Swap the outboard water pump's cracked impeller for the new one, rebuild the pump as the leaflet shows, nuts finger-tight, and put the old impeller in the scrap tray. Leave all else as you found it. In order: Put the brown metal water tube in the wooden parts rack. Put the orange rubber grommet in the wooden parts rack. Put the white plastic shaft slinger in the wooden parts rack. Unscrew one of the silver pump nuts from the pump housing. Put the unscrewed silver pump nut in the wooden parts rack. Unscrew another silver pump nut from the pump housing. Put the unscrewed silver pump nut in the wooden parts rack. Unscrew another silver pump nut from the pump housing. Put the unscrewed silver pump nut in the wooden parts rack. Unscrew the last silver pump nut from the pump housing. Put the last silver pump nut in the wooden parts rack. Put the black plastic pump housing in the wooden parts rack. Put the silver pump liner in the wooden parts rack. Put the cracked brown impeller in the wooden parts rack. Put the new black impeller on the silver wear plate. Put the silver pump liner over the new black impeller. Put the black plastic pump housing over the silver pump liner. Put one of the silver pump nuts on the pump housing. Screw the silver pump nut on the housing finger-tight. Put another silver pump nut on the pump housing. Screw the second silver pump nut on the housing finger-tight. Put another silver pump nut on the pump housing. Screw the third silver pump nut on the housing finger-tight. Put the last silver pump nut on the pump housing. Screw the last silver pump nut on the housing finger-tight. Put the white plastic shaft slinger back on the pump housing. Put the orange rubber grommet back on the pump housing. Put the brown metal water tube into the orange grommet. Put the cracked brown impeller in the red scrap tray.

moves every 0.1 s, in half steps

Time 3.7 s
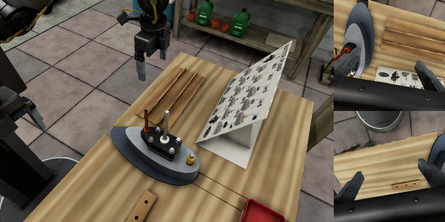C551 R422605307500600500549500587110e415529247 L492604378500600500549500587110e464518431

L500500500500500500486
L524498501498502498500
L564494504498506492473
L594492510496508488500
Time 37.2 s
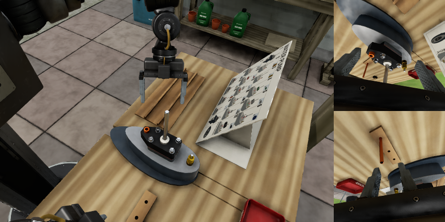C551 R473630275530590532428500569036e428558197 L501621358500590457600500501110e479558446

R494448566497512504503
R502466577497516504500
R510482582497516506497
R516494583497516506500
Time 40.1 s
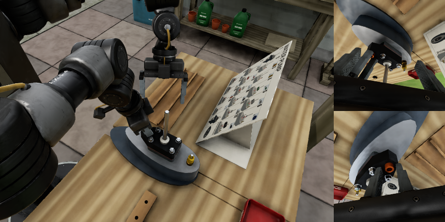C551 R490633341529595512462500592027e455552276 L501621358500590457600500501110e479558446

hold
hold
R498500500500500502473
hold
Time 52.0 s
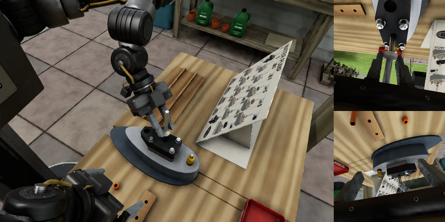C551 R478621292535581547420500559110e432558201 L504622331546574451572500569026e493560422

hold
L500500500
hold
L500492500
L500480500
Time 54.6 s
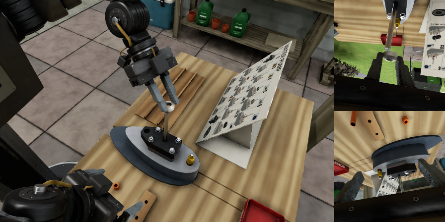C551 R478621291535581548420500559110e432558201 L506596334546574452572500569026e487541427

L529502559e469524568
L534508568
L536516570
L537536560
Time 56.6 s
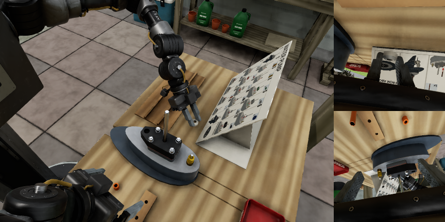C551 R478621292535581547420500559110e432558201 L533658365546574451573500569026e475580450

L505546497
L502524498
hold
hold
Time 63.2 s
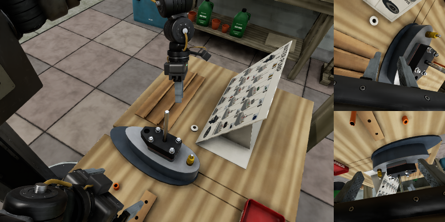C551 R478621292535581547420500559110e433558201 L515628369508590456477459412034e475558450

L488490488504538488494
L486492488504540488500
L486492486504540488495
L487490482504538488500
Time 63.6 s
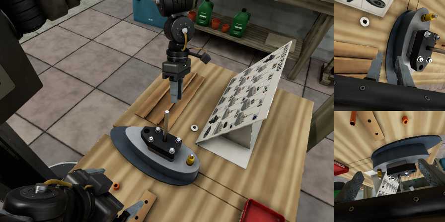C551 R478621292535581547420500559110e433558201 L512627366503590457450464421027e477557448

L489490482502538488500
L489494482502538490500e511486483
L489496482502538490500
L491496480502538490500
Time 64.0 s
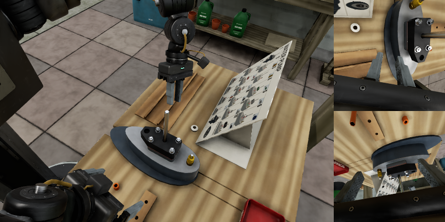C551 R478621292535581547420500559110e433558201 L510625362499591458428470437027e479554445

L491496480500540490503
L491496480500540490500
L491498482500538490494
L491498482500538490500
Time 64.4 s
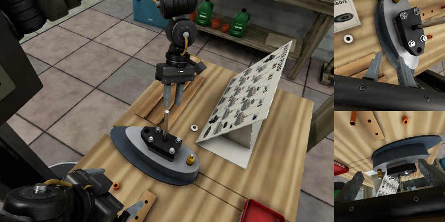C551 R478621292535581547420500559110e433558201 L508625358494591459412476460030e482553441

L491500482498538490500
L489498482498538490504
L488498484498538490500
L489498482498538490500
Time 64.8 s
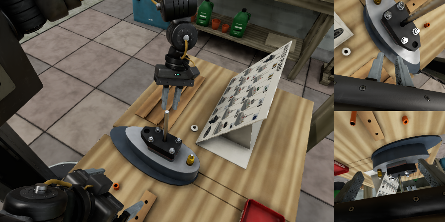C551 R478621292535581547420500559110e433558201 L505624355490591460403483485024e484552438

L491500480497538491500e511488479
L491500480495540491500
L491498480495540491503
L489500482495538491500
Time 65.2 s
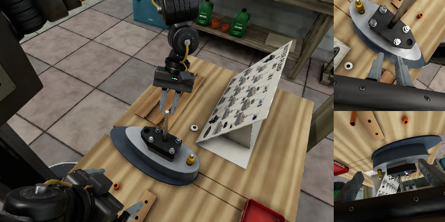C551 R478621292535581547420500559110e433558201 L504624351485591461402489513024e486550433

L487502482495538491500
L487504482494538489496
L489506482493538491500
L487510478493532493500
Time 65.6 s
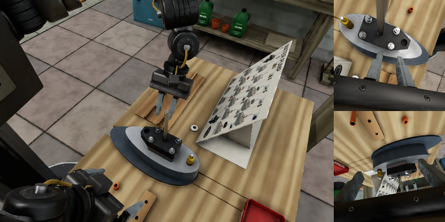C551 R478621292535581547420500559110e433558201 L501625347480590462408497540026e488550430

L486514470495522495507
L483518465498512498500
L485518465
L490512476
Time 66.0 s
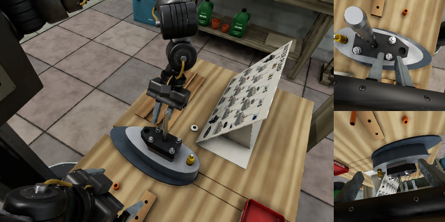C551 R478621292535581547420500559110e433558201 L498628341478590462413499549023e491552424

hold
hold
hold
hold
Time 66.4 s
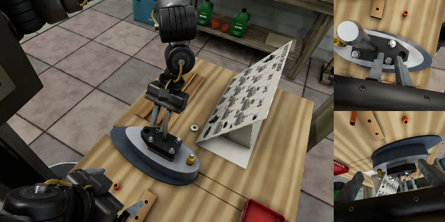C551 R478621292535581547420500559110e433558201 L497629340478590462413499549023e492552423

hold
L500506502
L497512504
L497514506
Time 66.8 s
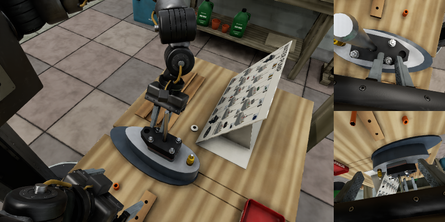C551 R478621292535581547420500559110e433558201 L497631340478590462413499549023e491553423

L497512504
L498514502
L498514502
Le500498500
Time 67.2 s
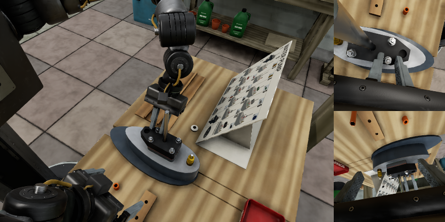C551 R478621292535581547420500559110e433558201 L497633341478590462413499549023e492555424

hold
hold
L498500500
hold
L500500500498500500477
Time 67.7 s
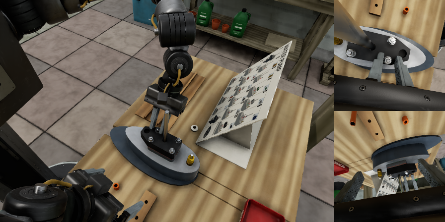C551 R478621292535581547420500559110e433558201 L497633341478590462413499549023e492554424

hold
hold
hold
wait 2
L496500501502500500500
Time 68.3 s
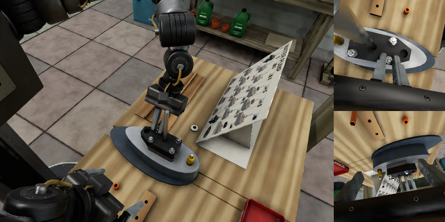C551 R478621292535581547420500559110e433558201 L497633341478590461413500549014e491554424

hold
hold
L496500501500500500515
L496500501500500500506
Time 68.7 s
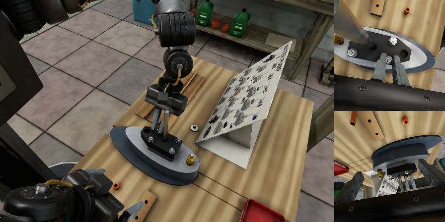C551 R478621292535581547420500559110e433558201 L497633341479590461413500549014e491554424

hold
hold
hold
L500498498
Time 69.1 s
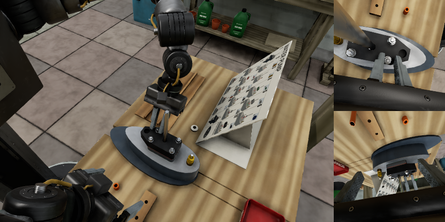C551 R478621292535581547420500559110e433558201 L497633341479590462413500549020e491554424

hold
hold
L500498500500500500480
hold
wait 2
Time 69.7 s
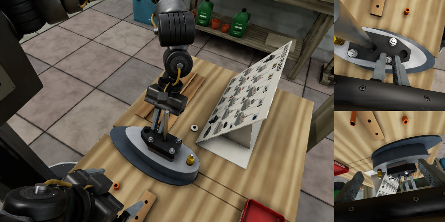C551 R478621292535581547420500559110e432558201 L497633340479590461413500549014e491554424

hold
hold
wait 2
L500500500500484500500
L500500500500468500500
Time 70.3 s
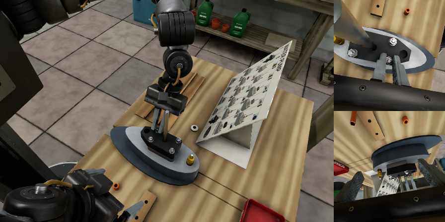C551 R478621292535581547420500559110e433558201 L497633340480590461411500546014e491554425

L500500500500458500500
L500500500500458502500
L500500500500458502500
L500500500500458502500
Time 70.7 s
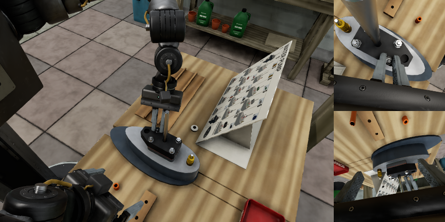C551 R478621292535581547420500559110e433558201 L498633340492590457402500518014e489556429

L502500500500456500500
L502500500500458500500
L502500500500458500500e500492498
L500502500500458502500
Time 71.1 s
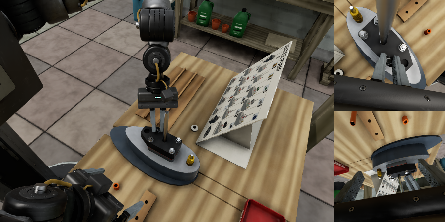C551 R478621292535581547420500559110e433558201 L498633340506590456401501488014e489556430

L500500500500458502500
L500500500502458502500
L500502500502458500500
L500502500500462500500
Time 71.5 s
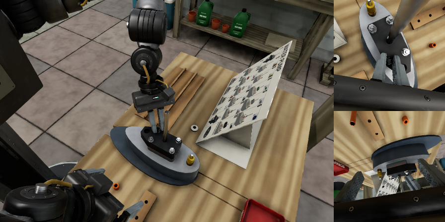C551 R478621292535581547420500559110e433558201 L498633340518590460409500459014e490555427

L500502500500476500500
L498502500500490502500
hold
hold
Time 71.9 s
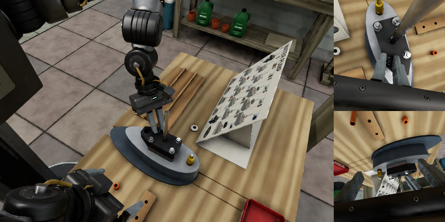C551 R478621292535581547420500559110e433558201 L498633340523590462414500449014e491554425

L500502500500488500500
L500500500500472500500
L500500500500464500500
L500502500502464500500e515476456
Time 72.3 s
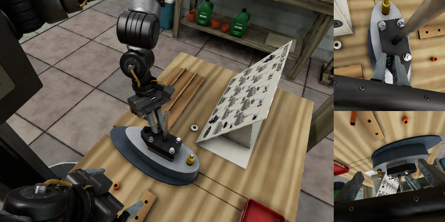C551 R478621292535581547420500559110e433558201 L499633340529590466423500436014e493552421

L500502500502464500500
L500500500500464500500
L500500500500464502500
L500500500500466502500
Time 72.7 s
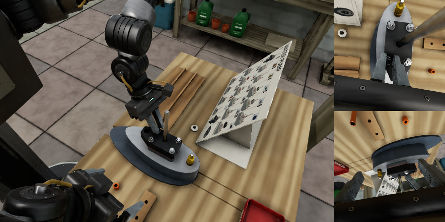C551 R478621292535581547420500559110e433558201 L499633341536590474442500418014e495548410

L500500500500478500500
hold
L500500500500498500500
hold
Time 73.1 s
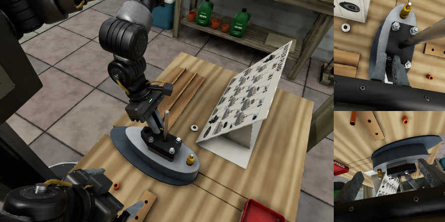C551 R478621292535581547420500559110e433558201 L499633341539590478451500413014e496546406

hold
L500500500500486500500e501476470
L500500500500472500500e499456443
L500500500502464500500
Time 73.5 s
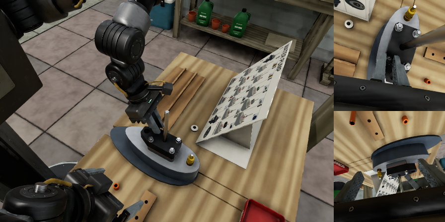C551 R478621292535581547420500559110e433558201 L499633341541590483462500407014e496542400

L500500500502462500500
L500500500500462500500e496466435
L500498502498464500500e490460436
L500498502500464500500
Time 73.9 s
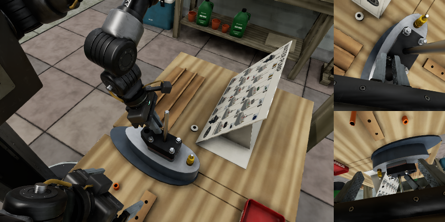C551 R478621292535581547420500559110e433558201 L499633341544590494487500401014e495535387

L500498502500464500500
L500498502500476500500
hold
hold
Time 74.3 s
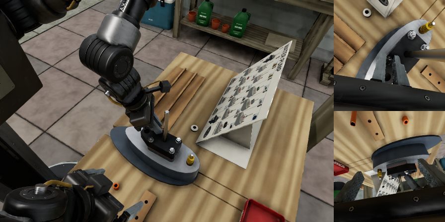C551 R478621292535581547420500559110e433558201 L499633341544590500501500400014e494533381

hold
hold
L498498500500500500514
L498498500500500500508
hold
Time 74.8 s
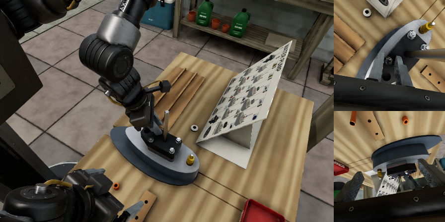C551 R478621292535581547420500559110e433558201 L499633341544590500501500400022e494533381

hold
L500500500500510500500
L500500500500526500500
L502502500500538500500e502508551
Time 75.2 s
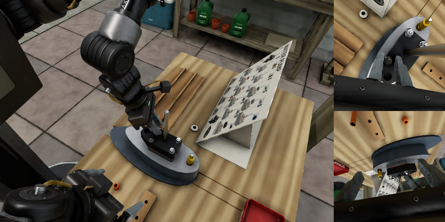C551 R478621291535581548420500559110e433558201 L499633341544590496490500401022e494534383

L502502500500542500500
L500502500500542500500
L498500498500542500500
L498500498500542500500
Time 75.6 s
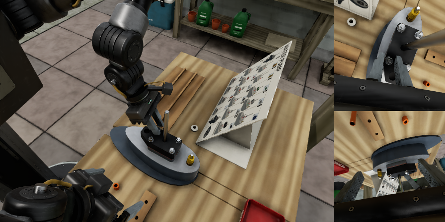C551 R478621292535581547420500559110e433558201 L499633341541590483461501408022e495537396

L498500498500542500500
L498500500500542500500
L498500500498542500500
L498500498498542500500
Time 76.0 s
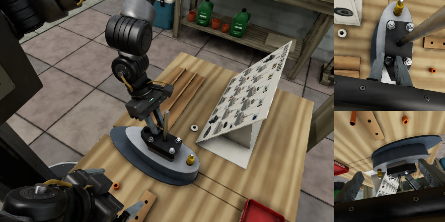C551 R478621292535581547420500559110e433558201 L499633341534590472436500423022e494542410

L498500498500542500500
L498500498500544500500e486518552
L498500498500544500500
L496500499500542500500
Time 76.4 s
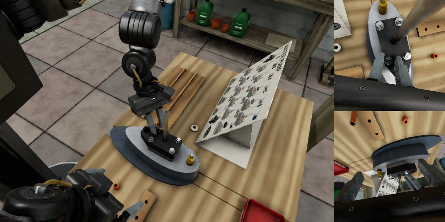C551 R478621292535581547420500559110e433558201 L498633340524590463416501446022e491547421

L496500499500542502500
L498500500500542502500
L498498500500542500500
L498500500500542500500
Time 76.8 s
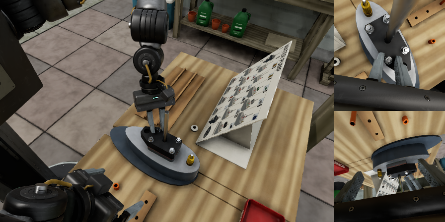C551 R478621292535581547420500559110e433558201 L498633340512590458404500473022e489550427

L498500500498542500500
L500500500498542500500
L500498500500542500500e500496500
L500498500500542500500
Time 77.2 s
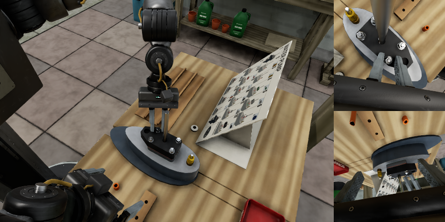C551 R478621292535581547420500559110e433558201 L498633340499590456400500503022e489551429

L498498500500542500500
L498500500500542500500
L498498500500542500500
L498500500500542500500
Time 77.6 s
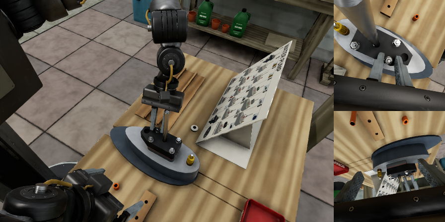C551 R478621292535581547420500559110e433558201 L497633340486590458405500532022e490550427

L498500502500542500500
L498500502500534500500
hold
hold
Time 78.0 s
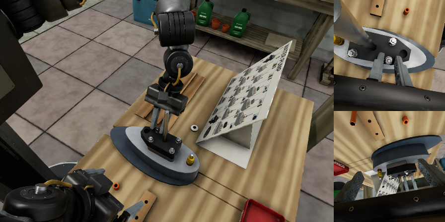C551 R478621292535581547420500559110e433558201 L497633341479590461413500549022e491549423

hold
L500500500500500500478
hold
hold
hold
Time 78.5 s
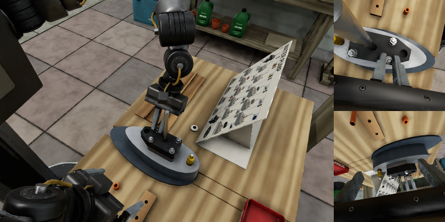C551 R478621292535581547420500559110e433558201 L497633341479590461413500549014e491549423

hold
hold
L498500500500492500500e498494502
L500500498500476500500
L500498498500462500500
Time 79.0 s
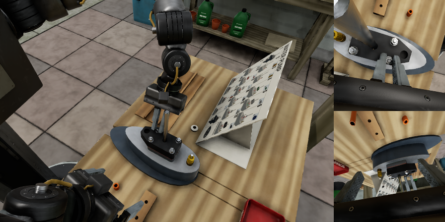C551 R478621292535581547420500559110e433557201 L497633340483590460408500540014e491549424

L500498498500458500500
L500498498500458500500
L500498498500458500500
L500498498500458500500
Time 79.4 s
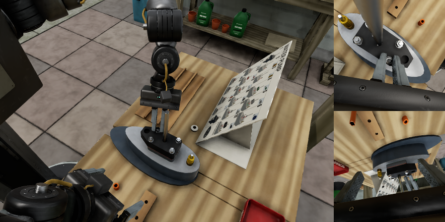C551 R478621292535581547420500559110e433558201 L498633340496590457401500511014e489550428

L502498498500458500500
L502498498500458500500
L502498498498458500500e498494498
L502498498498458500500
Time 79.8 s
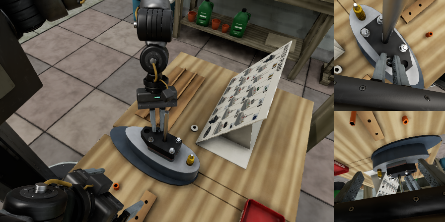C551 R478621292535581547420500559110e433558201 L498633340509590457402500481014e489550428

L502498498500458500500
L502498498500458500500
L502498498500458500500
L502498498500458500500
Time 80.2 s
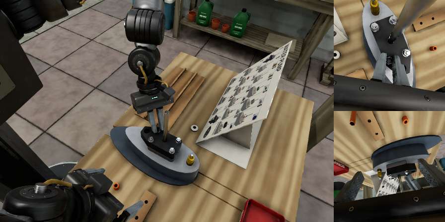C551 R478621292535581547420500559110e433558201 L498633340521590462412500453014e490549425

L502498498500458500500
L502496500500458500500
L502496500500458500500e512472451
L502496500500458500500
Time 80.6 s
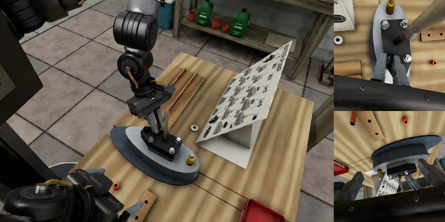C551 R478621292535581547420500559110e433558201 L499633341531590469430500429014e493545417

L502496500500458498500
L502496500500458498500
L502496500500458498500
L502496500500458500500
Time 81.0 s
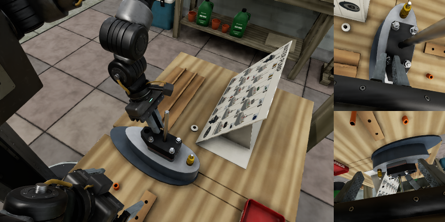C551 R478621292535581547420500559110e433558201 L499633341539590480453500412014e495540404

L502496500500456500500e501470427
L502496500500456498500
L500496500500458498500
L500496500500458498500
